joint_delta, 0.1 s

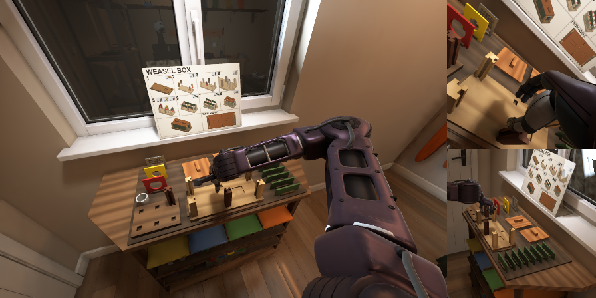R joints 104 56 -116 128 49 -73 95, 468 -185 148, 0 2 -100, 98 -22 -1, 35, tips 12 16 105, 21 63 106, 5 63 105, -9 34 55, -19 34 48. Torso joints 656. Base. Head -27 37. Camera 127 -43 591, 71 -36 -61, -46 -89 0

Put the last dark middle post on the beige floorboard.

R512386495437536504541500t500500500i500500500m500500500r500500500l500500500 T496 B500500500 E500500
